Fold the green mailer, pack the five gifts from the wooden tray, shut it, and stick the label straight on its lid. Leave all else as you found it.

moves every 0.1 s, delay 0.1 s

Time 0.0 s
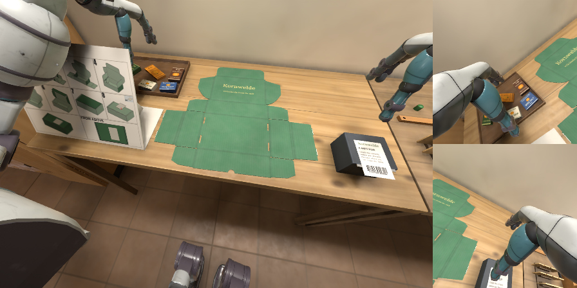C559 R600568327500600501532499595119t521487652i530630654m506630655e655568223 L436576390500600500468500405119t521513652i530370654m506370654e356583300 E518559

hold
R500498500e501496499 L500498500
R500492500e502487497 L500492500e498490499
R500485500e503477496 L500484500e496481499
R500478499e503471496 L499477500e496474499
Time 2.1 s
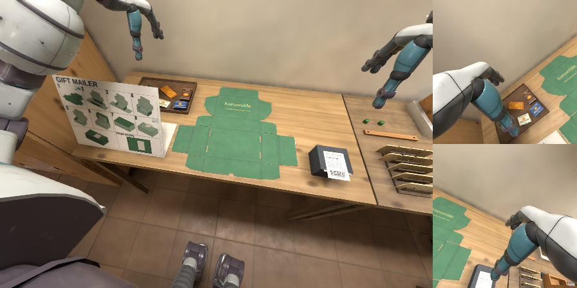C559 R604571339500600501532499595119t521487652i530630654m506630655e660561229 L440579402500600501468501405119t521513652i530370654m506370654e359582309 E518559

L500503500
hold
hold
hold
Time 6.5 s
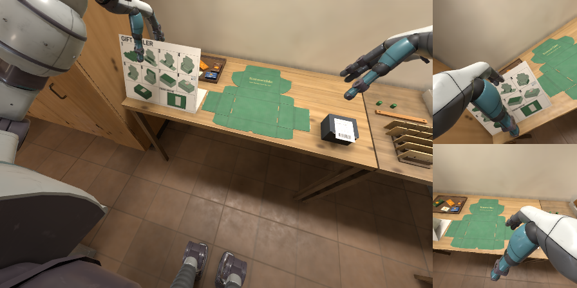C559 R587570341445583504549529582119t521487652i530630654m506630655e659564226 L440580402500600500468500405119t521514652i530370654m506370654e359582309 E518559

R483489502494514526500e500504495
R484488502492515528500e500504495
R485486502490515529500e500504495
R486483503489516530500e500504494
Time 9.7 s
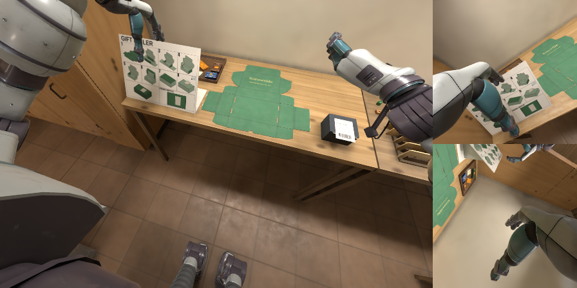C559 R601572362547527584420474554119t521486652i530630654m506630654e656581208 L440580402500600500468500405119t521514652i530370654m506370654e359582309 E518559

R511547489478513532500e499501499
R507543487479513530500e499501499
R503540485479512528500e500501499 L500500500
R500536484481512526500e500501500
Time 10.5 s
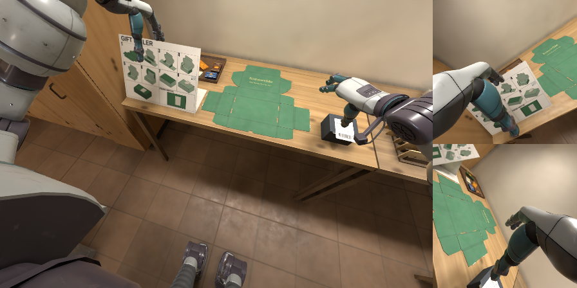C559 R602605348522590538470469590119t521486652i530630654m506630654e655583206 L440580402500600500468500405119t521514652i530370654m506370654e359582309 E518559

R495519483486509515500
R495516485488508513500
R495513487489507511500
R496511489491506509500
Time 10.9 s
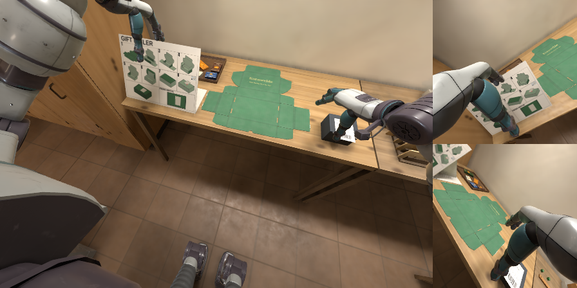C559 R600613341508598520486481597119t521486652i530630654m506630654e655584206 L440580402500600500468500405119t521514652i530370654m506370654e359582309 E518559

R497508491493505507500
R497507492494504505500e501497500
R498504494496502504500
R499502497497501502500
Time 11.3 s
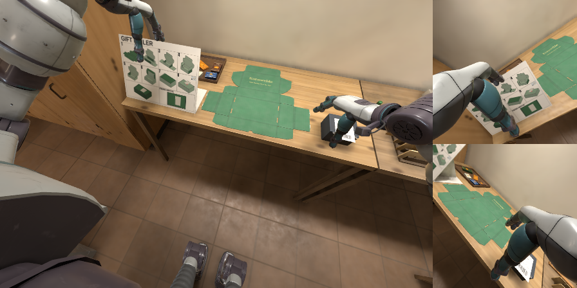C559 R598616337500599512492488599119t521486652i530630654m506630654e655583206 L440580402500600500468500405119t521514652i530370654m506370654e359582309 E518559

hold
hold
hold
hold
R502504510t500503501i500497501m500497500 L516509493501499500500t500497501i500503501m500503500
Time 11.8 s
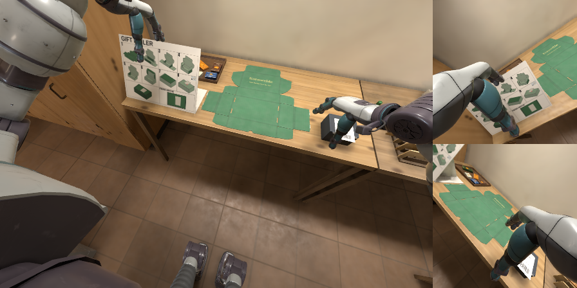C559 R598616337500599510493490599119t521486652i530630654m506630654e655583206 L440580402500600500468500405119t521514652i530370654m506370654e359582309 E518559

R505508520t500506501i500494501m500493500 L533519486503499499500t500494501i500506501m500507500
R508513531t500509501i500491501m500491500 L548530480504498499500t500491501i500509501m500509500
R511515538t500510500i500491500m500490500 L553532478505498499500t500490500i500509500m500510500
R511516541t500510500i500491500m500490500 L556534477505498499500t500490500i500509500m500510500
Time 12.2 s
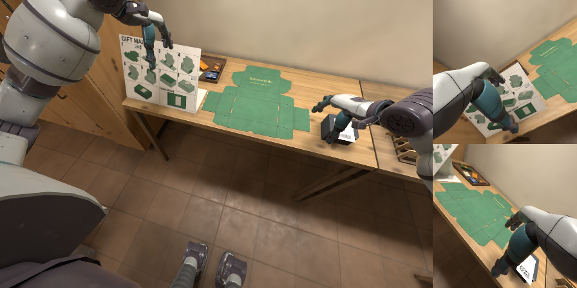C559 R600619346499600510493490599107t522495653i530621655m506622654e652589215 L453588397501600504471504405106t522505653i530379655m506378654e364590309 E518559

R510516541501500500500t500510500i500490500m500489500 L557534477505498499500t500490500i500510500m500511500
R510516541t500510500i500490500m500489500 L557536479505497498500t500490500i500510500m500511500
R510516542t500511500i500489500m500489500 L556537484505497498500t500489500i500510500m500511500
R511516542t500511500i500490500m500489500 L554540496505498498500t500489500i500510500m500511500
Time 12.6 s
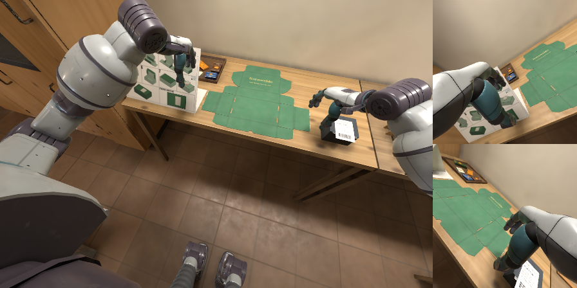C559 R604625360499600510493490599083t522506653i530609655m506610654e648594224 L473600389502599511474511404083t522494653i530391655m506390654e374601310 E518559

R511516542t500511500i500489500m500489500 L551542509506498499500t500489500i500511500m500510500
R511517542t500510500i500490500m500490500e486507531 L542543527506498499500t500490500i500511500m500510500
R511516542t500509500i500489500m500490500e486505531 L533541541505498499500t500491500i500511500m500511500
R511516542t500509500i500489500m500490500e485504531 L521537552505498498500t500491500i500511500m500511500
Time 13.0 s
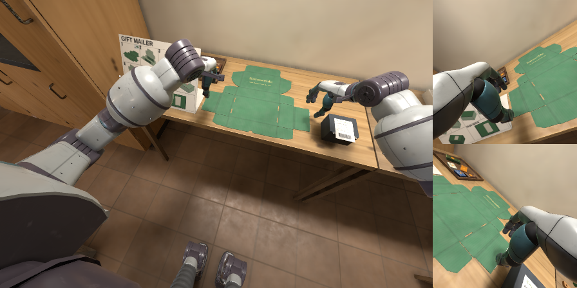C559 R609633380499600509493490599053t522521653i530594655m506594654e640598241 L495619394503598519478519404053t522479653i530406655m506406654e393616312 E518559

R510516542t500509500i500489500m500489500 L514533558505498498500t500491500i500510500m500511500
R510515542t500510500i500490500m500489500 L509531562504498499500t500490500i500510500m500510500e524503511
R510516541t500510500m500489500 L508530563504498499500t500490500m500511500e525500514
R511517540t500510500i500493500m500495500 L507530563504499499500t500490500i500507500m500505500e527499514
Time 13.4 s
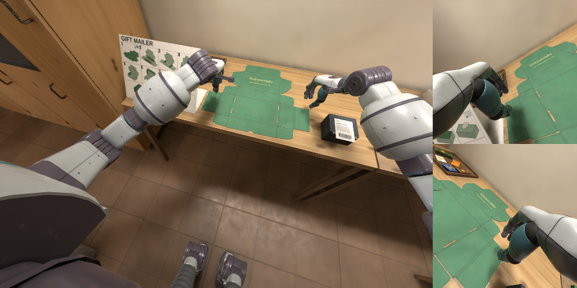C559 R613639396499600509493490599028t522532653i530580655m506580655e633599256 L502632418504597523481523405028t522468653i530419655m506420655e405617317 E518559

R511515539502501500500t500499500i500497500m500499500 L507530561504499498500t500500499i500503500m500501500e529500514
R509512533t500506498i500492498m500497499 L506526554504499498500t500494498i500508498m500503499e528498513
R506510524t500501500i500498500m500498500 L504521543504499499500t500499500i500502500m500502500e523498511
R504504513t500504500 L502511525t500498501
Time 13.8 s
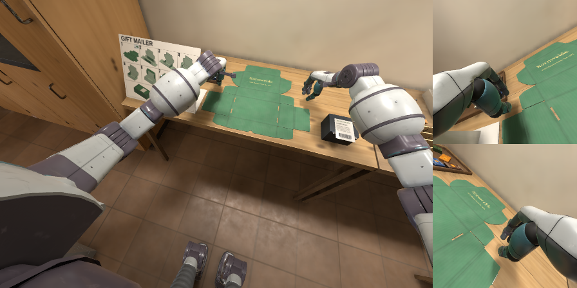C559 R617645411498599510493490599015t522539653i530573654m506575654e626598267 L506644440505596526482527405014t522461652i530427654m506425654e416616322 E518559

Rt500499500i500501500 L499504510t500499501
Rt501509498i500494498m500496499 Lt500494498i500505498m500503499
Rt500501500i500501500m500499500 Lt500498500i500500499m500500499
Rm500501500 L499500500i500499500m500499500
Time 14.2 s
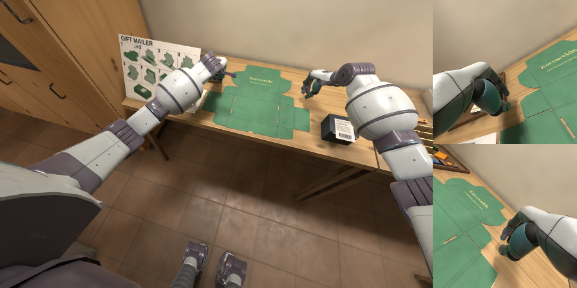C559 R618645413499599511493489599008t522544652i530571654m506573654e625598268 L506645445505596528483529406009t522457652i530428654m506427654e418616323 E518559

Rt499497501 Li500497501
Ri500501500m500501500
R500501501 L499500501
hold
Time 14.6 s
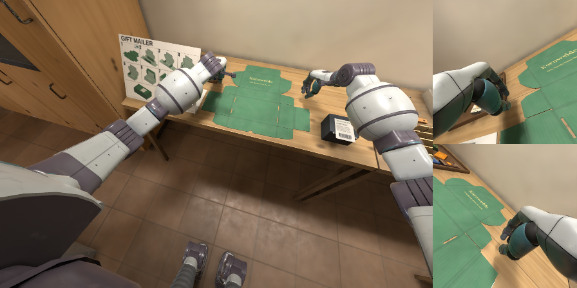C559 R618646413499599511493489599013t522541653i530574655m506575654e625598268 L506645445505596529483529406012t522458653i530426655m506425654e418616323 E518559

hold
hold
R502513498 L500513499500499500500
R503527497 L500525497
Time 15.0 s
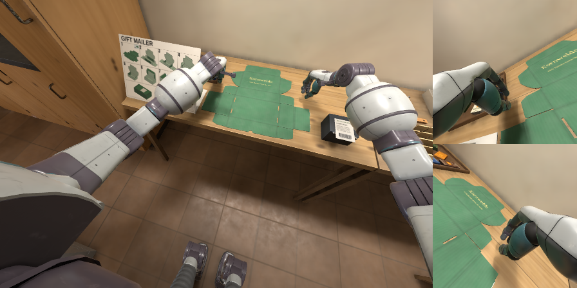C559 R618646413499599511493489599013t522541653i530574654m506575654e625598268 L506645445505596529483529406012t522458653i530426655m506425654e418616323 E518559

R503536497 L501533495
R502530499500499500500 L501528497
R501521499 L500521499
R500516498 L500516499
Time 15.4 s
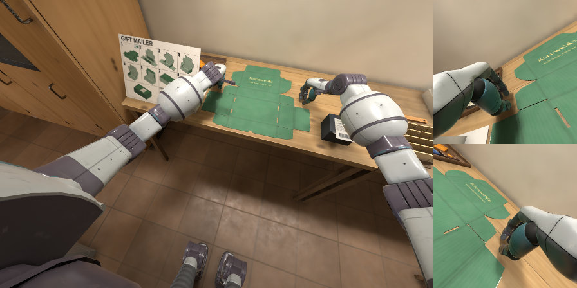C559 R619658412498599511493489599013t522541653i530574654m506575654e622602267 L506657444505596529484529406012t522458653i530426655m506425654e419620319 E518559

R500511499 L499511499
Lt499503501
Lt499506502
Rt501496502 Lt499508502
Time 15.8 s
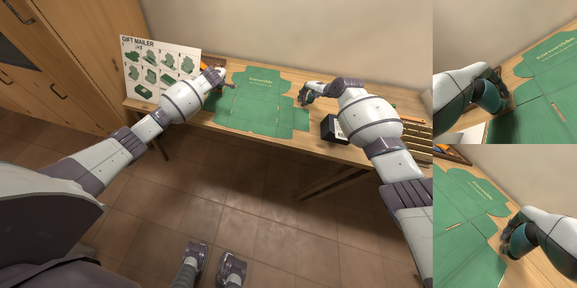C559 R619659413498599511493489599010t521544652i530574654m506575654e622603269 L506658444505596529484529406007t522453652i530426655m506425654e420621320 E518559

Rt501496502 L500509503t499509502
R500508500t501495502 L500506504t499510502
R498504496500501500500 L498502505t499511502e497496503
R496502488t501493502 L496500499500501500500t499511502
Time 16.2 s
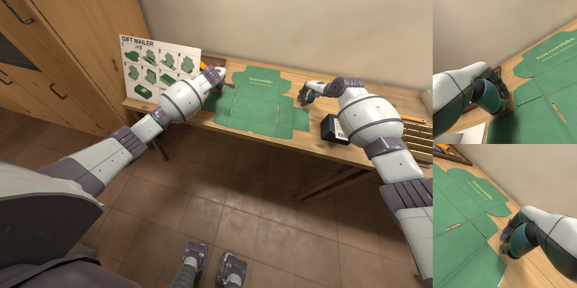C559 R619659412498599511493489599009t520546652i530574654m506575654e623603267 L506657444505596529484529406010t522456652i530426655m506425654e419620320 E518559

R492501477500501500500t502492502 L493500486t499510502
R490502467500501500500t502491502 L491501473t498508502
R490502463e517508464 L490501468500501501500
R490502463500501500500t501492502e517506464 L490502468
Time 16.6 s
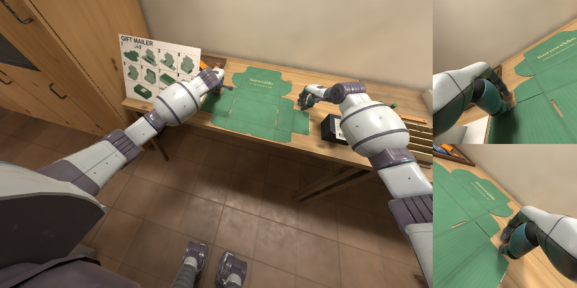C559 R615659400499599511494489599013t522541653i530574654m506575654e628606256 L503657436506596529483529406015t521461654i530426655m506425654e412622315 E518559

R489503464e515505465 L491503468500501500500
R489503464499501500500t500495501 L490503468500501500500t499504501
R489504463t500496501 L490503468t499503501
R490504463499501501500 L490503468499501501500t499503501e477501483
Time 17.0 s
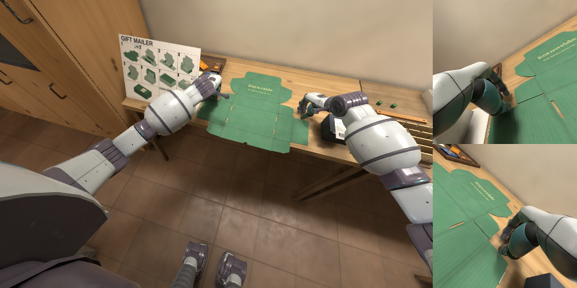C559 R611658386500599511496489599014t522540654i530574654m506575654e633608242 L499657423506595530481530406015t521461654i530426655m506425654e403625307 E518559

R490504465500501501500t499496500 L491503469499502500500
R493503473 L493502477t500504501
R496503486t499496500 L497503488t500502500
R499503496499500500500t500496501
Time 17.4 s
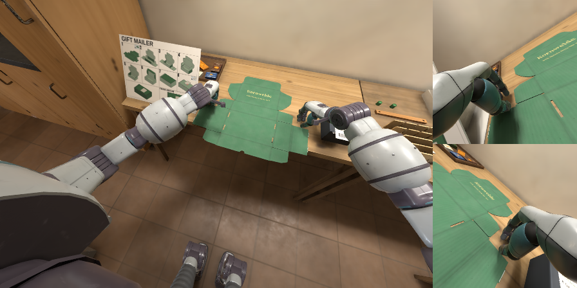C559 R608659376499599512497488599015t521540653i530574654m506575654e636609233 L496657414507595529480530407014t521460654i530426655m506425654e396625303 E518559

Lt500502500
Rt500498501 Lt500501500
R500501501t500496501i500503500m500503500 L500500500
R501490505501498501500t500491500i500506500m500506500 L503487501500502501500t501500500
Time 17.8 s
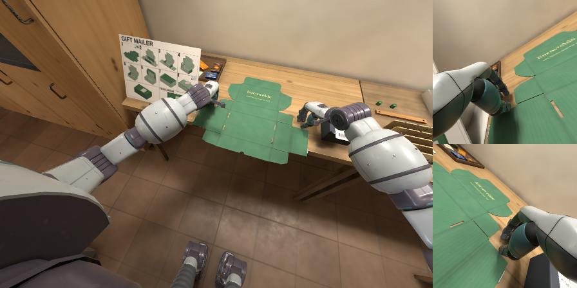C559 R608659376499599511497489599015t521540654i530575654m506575654e636609233 L496657414507596529480529407015t521461654i530426655m506425654e396625303 E518559

R501478509503494502500t500487500i500509500m500509500 L508474498499505501500
R500478509506487504500t500489499i500510500m500510500 L516475478497512502500t501498500
R496490505508480506500t500492499i500511500m500511500 L524490455494519504500e483485506
R495497502509476508500t500493500i500511500m500511500 L527500441493524505500
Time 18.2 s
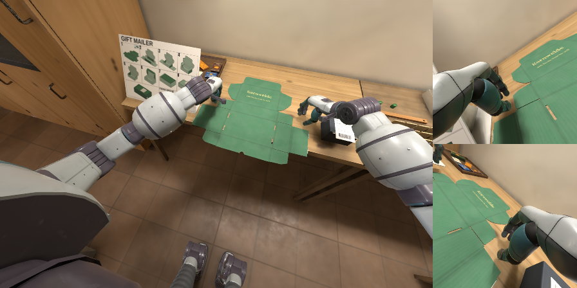C559 R607652379492598517481482597041t521526653i530587654m506587654e639605233 L502649405507597524465525410014t522459654i530426655m506425654e393621306 E518559

R495496504510475508500t500494500i500509500m500509500 L529500440493525505500
R496498505510475508500 L528501440492525505500
R495499505510475508500 L529501440492525505500
R495497505510475509500 L529500440492525505500
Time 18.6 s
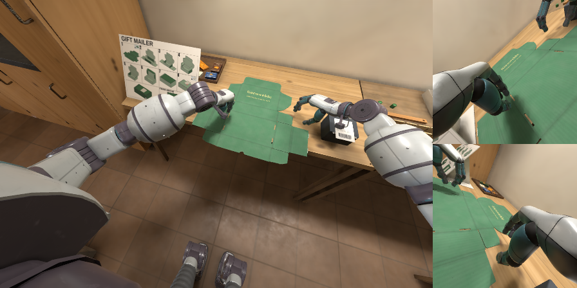C559 R604650381476594524452467581056t521520653i530596654m506596654e638605236 L513649380506599513435514426013t522459654i530426655m506425654e388616308 E518559

R494497505510474508500 L529501439492525505500
R493498505510474508500 L529503440492525505500e509493514
R493498506509474508500 L527507444492523505500
R493499506509475508500 L519517463494516503500
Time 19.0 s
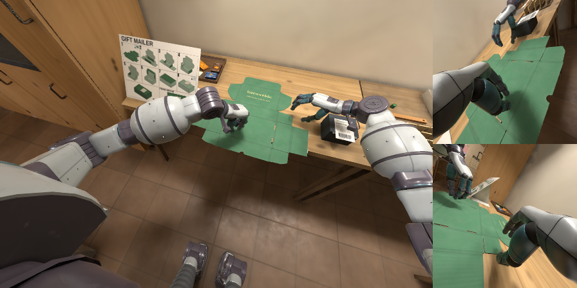C559 R601649383457586525432450554056t521520653i530596654m506596654e629609249 L524651356501600504413503451013t522459654i530426655m506425654e392614313 E518559

R494500506509476507500 L508528483
R494510505507480505500 L501528496
R495517504504486503500 L500519499
R497515501 L500510499
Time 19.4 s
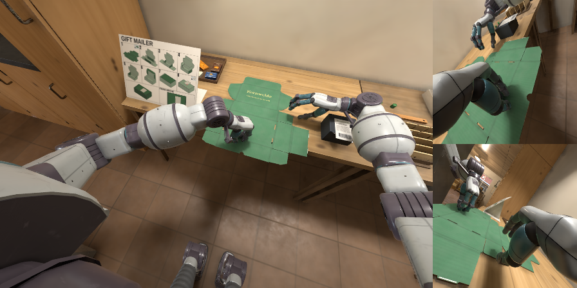C559 R598651384443580521425440528056t521520653i530596654m506596654e620607266 L527659352500600501410501456012t522459654i530426654m506426654e393617311 E518559

hold
R501501499499499500500
R500501500 L499503500m500498502
hold
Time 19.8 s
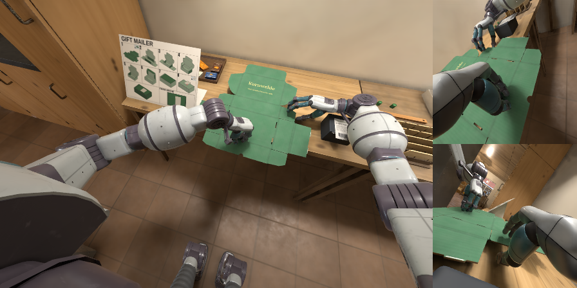C559 R598653384442579520425439526056t521520653i530596654m506597654e618607268 L526660352500600501410501456012t522459654i530426655m506427653e393617311 E518559

hold
R498500501 Lm499497502
R490499503 L500502500m499497503
R480499507e498503499 L499500501
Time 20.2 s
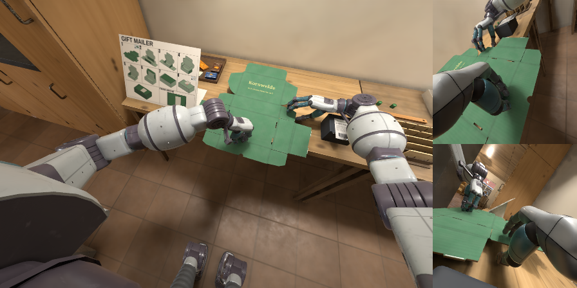C559 R597653385442580519425439527056t521520653i530596654m506597654e618607268 L526660352500600501410501456012t522459654i530426655m506427654e393617310 E518559

R474499509e496504501 Lm500496503
R477499509 L499501501499500500500
R485499505 Lm500496502
R494500502 Lm500496502
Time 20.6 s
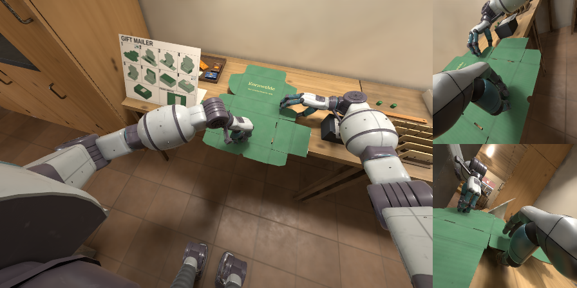C559 R588652388443580519425440526057t521520653i530596654m506597654e616608269 L526659351500600500410500456012t522459654i530426655m506426655e393617310 E518559

Rt501500500 Lm500496501
hold
Lm500495501
L501493504500502500500t500502499i500497500m500493501
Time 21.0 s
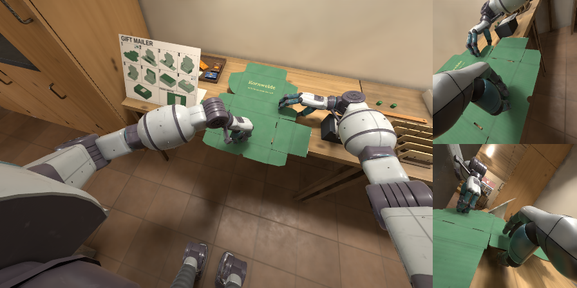C559 R588652388442580519425439526057t521519653i530596654m506597654e616608269 L526660351500600500410500456013t522459654i530426655m506426654e393617310 E518559

L502477509501506500500t500505499i500494500m500488501
L504472519503513500500t500509500i500491500m500488500
L506482530504522500500t500511500i500490500m500492499
Rt500501501 L508495538504528500500t500511500i500489500m500494499
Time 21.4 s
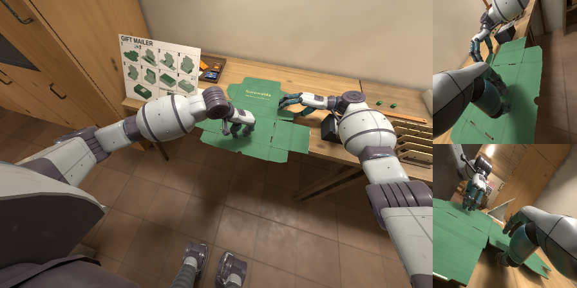C559 R588652388442579519425439526057t522519653i530596654m506597654e616608269 L528651358500600504404501473033t522467653i530416655m506412655e394611318 E518559

L508499542505530499500t500511500i500489500m500493500
L508500542505529499500t500511500i500489500m500491500
L508500541505529499500t500511500i500490500m500490500
L507506534505525500500t500511500i500490500m500490500
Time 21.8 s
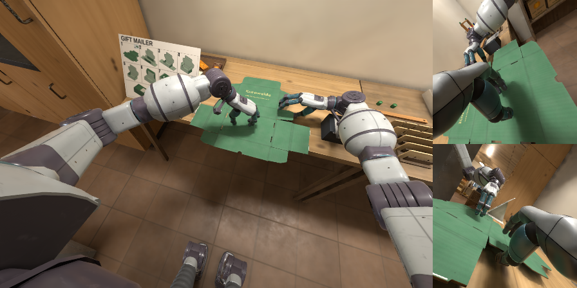C559 R588652388443580519425439526057t521519654i530596654m506597654e616608268 L531651375504599510401503514059t521481653i530402655m506402655e403603328 E518559

R500500500t500502499 L505519523503517500500t500511500i500489500m500490500
L502526511502508500500t500511500i500489500m500490500
L500522504i500493500m500493500
L499512501i500496500
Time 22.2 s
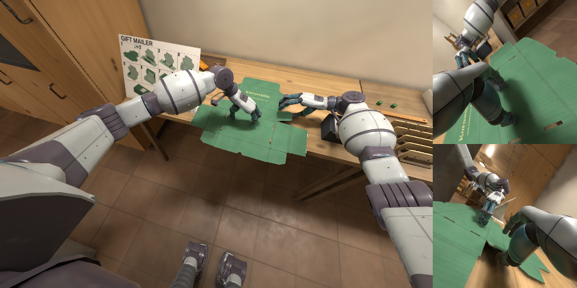C559 R588652388442579519425439526056t522520653i530596654m506597654e616608269 L533657382506599513405502530083t522493653i530389655m506390655e409604331 E518559

L499511500500500500500t500503500
Lt500504500
hold
Lt500504500
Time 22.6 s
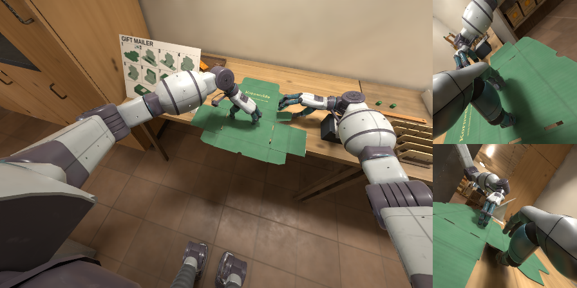C559 R588652388442579519425439526056t521520653i530596654m506597654e616608269 L533658382506599513405502530084t521494653i529389655m506389655e410604331 E518559

R499500502500500499500
R490498502498500495500 Lt501505500
R480494503497500490500 Li501498500
R478490504496500487500t499500500 Lt501505500
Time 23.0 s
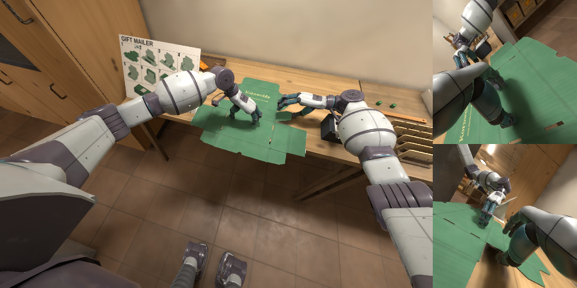C559 R584652388448584517421445528056t521520653i530596654m506597654e617608268 L533658382506599513405502530085t521494653i530390655m506389655e409604331 E518559

R481488506495500485500t500500501
R484490507495500485500 Lt501506500i501497500
R484493507495500485500t501502500
R484497507495500485500
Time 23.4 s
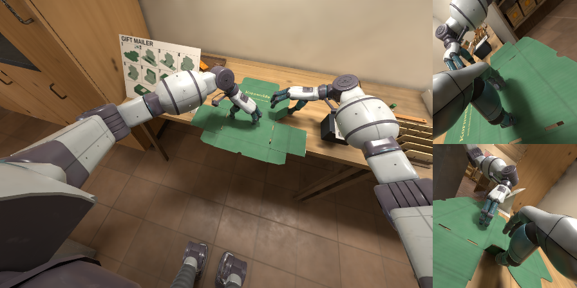C559 R578648390467594511411465531058t521519654i530596654m506597654e620604270 L533658382506599513405502530084t521494653i530389655m506389655e410604331 E518559

R483497508495500484500e502482514 Lt500507500
R479499508495500485500e499482517 Li501496500
R475501510495500486500
R471506510495500488500t500502499
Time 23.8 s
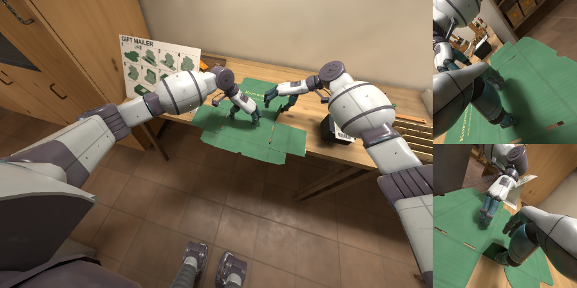C559 R571648393487599504406487533057t521519653i530596654m506597654e619597277 L533658382506599513405502530088t521497654i530388655m506389655e410604331 E518559

R471509511497500491500 Lt501500500i500503500m500501500
R473514510498500495500 Lt501491500i500508500m500503499
R479517509 Lt501484500i499512500m500506499
R488513506 Lt501483500
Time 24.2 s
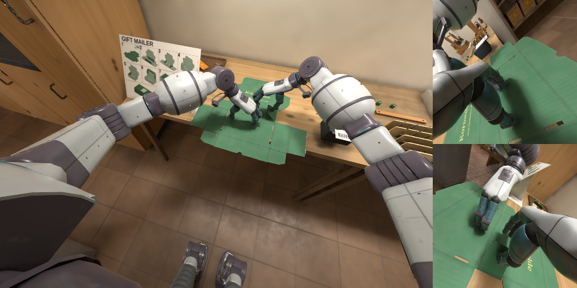C559 R561652396496600500406496533056t521520653i530596654m506597654e615597282 L533658382506599513405502530087t520496653i530388654m506391654e410604331 E518559

R497505503 Lt501487500i500508500m500501500
R512492498 Lt501491500i501504500m500498500
R525484493501500502500t500501501 Lt501495500i501501500m500497500
R537482488503500508500 Lt501497501i501500501m500497501
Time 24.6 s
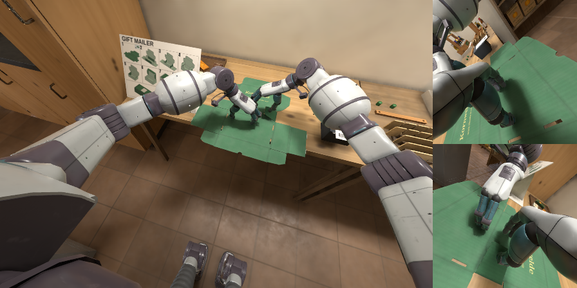C559 R562652395496600501406496533055t521521653i530596654m506597654e613597283 L533658382506599513405502530080t520493653i529392654m506393654e410604331 E518559

R540489481504500514500e527508467 Lt501498501i500499501
R532495465504500512500t500499500e532512455 Lt501499500i500498500m500498500
R519497451502500507500e534511448 Lt501500500
R509497449 Li501496500m500499500
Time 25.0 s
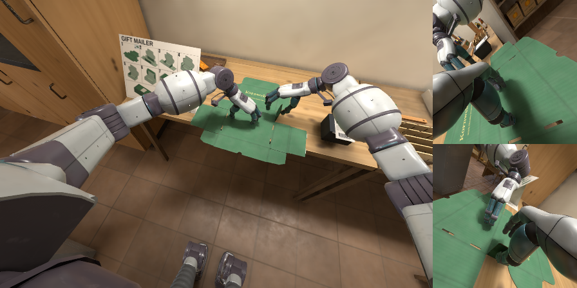C559 R575646382482598507407481532056t521520653i530596654m506597654e627600264 L533658382506599513405502530082t521494653i529393655m506390654e409604331 E518559

R505497458 Lt501500500
R502499477
R501502492
Lt501501500
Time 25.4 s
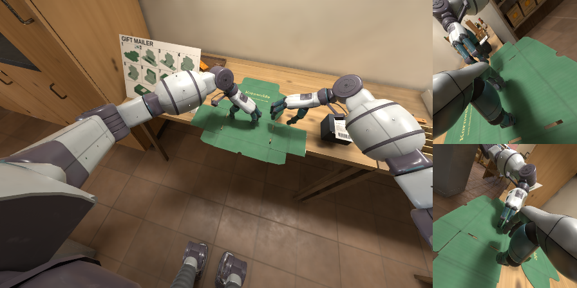C559 R576645371482598507407480532056t521520653i530596654m506597654e633601254 L533658383506599513405502530082t520494653i529393655m506389654e410604331 E518559

hold
hold
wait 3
R501502502
hold
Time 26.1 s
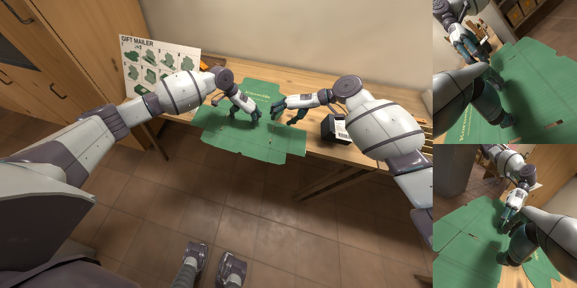C559 R576646370481598506407480532056t521520653i530596654m506597654e633601254 L533658382506599513405502530083t521494653i529393655m506389654e410604331 E518559

hold
hold
R491502483508500496500t500504500i500497500m500497500
R482503463516500493500t500505500i500495500m500495500
R473504444524500490500t500505500m500495500
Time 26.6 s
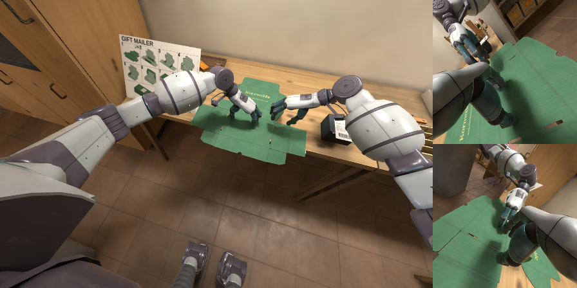C559 R574646366485598513407482531053t521522653i530595654m506595654e637602244 L533658382506599513405502530083t521494653i530393655m506389654e410604331 E518559

R470503439528499490500t500504500i500495500m500495500e525500422
R464506439529498489500t500504500i500495500m500495500e518499425
R462509445528498489500t500504500i500496500m500495500
R457514456526499490500t500504500i500496500m500495500
